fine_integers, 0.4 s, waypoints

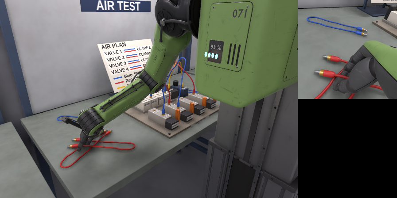R 252 -491 863, 29 -27 -92, -70 -71 -2, 5, tips 26 24 126, 21 55 126, 6 33 91, -18 144 97. Base. Camera 452 212 1361, -55 -74 -39, -80 60 0
25208,-49132,86283,27250,-11268,5668,519,2614,2372,12646,2122,5453,12581,554,3329,9135,-1791,14439,9747,0,0,0

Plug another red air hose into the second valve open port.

25235,-49158,86194,27269,-11281,5657,922,2037,2406,12689,2008,6244,12697,557,3320,9134,-1797,14441,9743,3,0,5
